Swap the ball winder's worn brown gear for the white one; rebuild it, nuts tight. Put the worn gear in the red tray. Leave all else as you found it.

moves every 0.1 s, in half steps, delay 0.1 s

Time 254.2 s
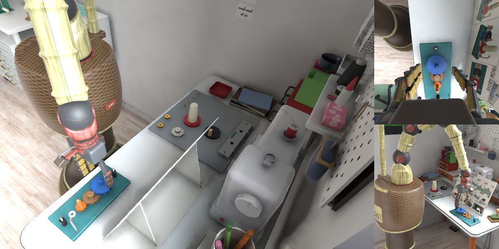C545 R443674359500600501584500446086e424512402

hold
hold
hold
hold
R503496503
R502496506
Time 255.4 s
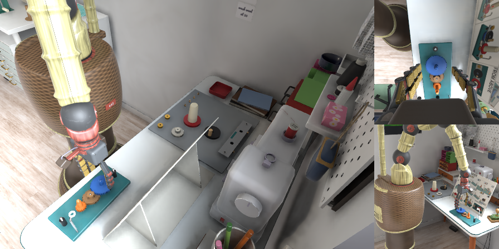C545 R443675359500600500584500446086e425512401

R498532504
R497536503
R498530501
R500518503
hold
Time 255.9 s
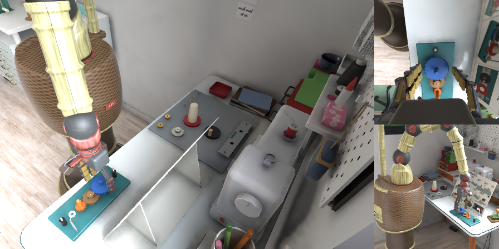C545 R443683359500600500584500446086e426519397

hold
R498496501
R498498501500500500474
hold
hold
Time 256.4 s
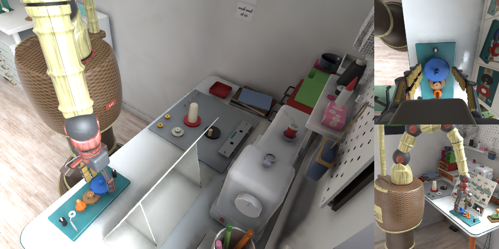C545 R443684359500600500584500446086e426519397

hold
hold
hold
hold
hold
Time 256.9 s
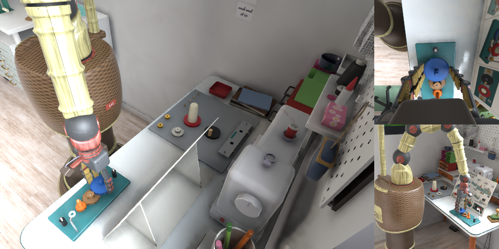C545 R443684359500600500584500446069e426519397

hold
hold
hold
hold
R500482503
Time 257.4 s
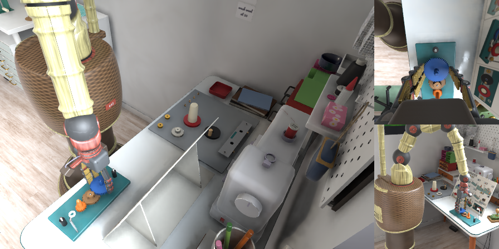C545 R443684359500600500584500446069e426519397

R500466503
R500446503
R504438507
R527448529
R553470554
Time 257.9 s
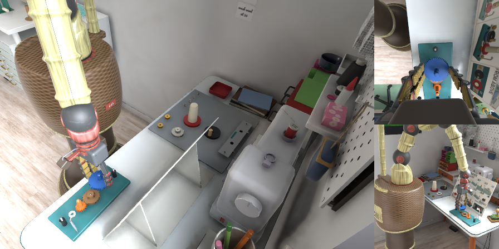C545 R444673360501600500584500446069e425509404

R569488567
R575500571
R574504573
R573506575
R573504575
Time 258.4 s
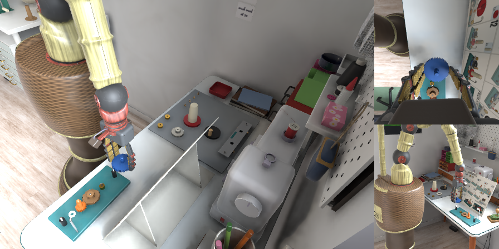C545 R463672378499600500584500446069e438508415

R576504575
R577504574
R577506574
R574506573
R574504573
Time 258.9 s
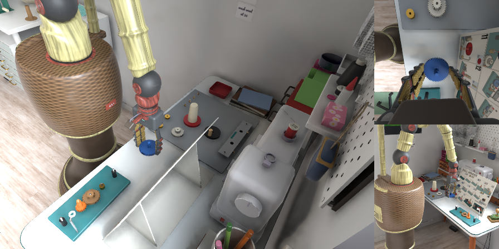C545 R484674398499600499584500446069e452510426

R576504572
R578504568
R584506557
R590506542
R596510521
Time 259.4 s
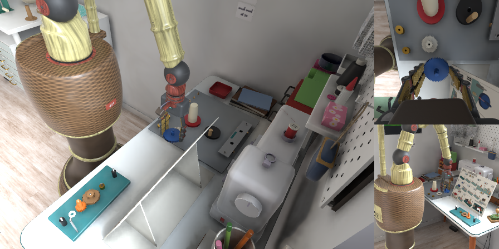C545 R506676415499600499584500446069e465514437

R594518507
R572536499
R543550498
R517544499
R503528497
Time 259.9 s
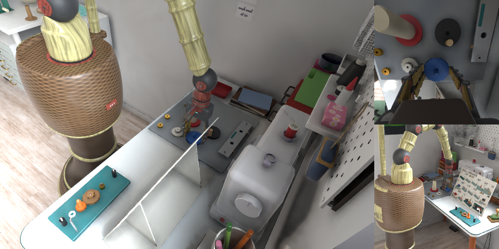C545 R525685417499600500584501446069e476526436

R499512498500500497500
hold
hold
hold
hold
R496498498
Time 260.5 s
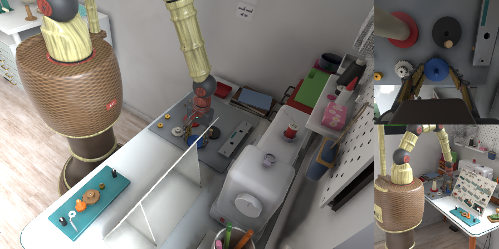C545 R525688417500600500584500446069e477528436

R495496497
hold
hold
hold
R497498500
R497500500
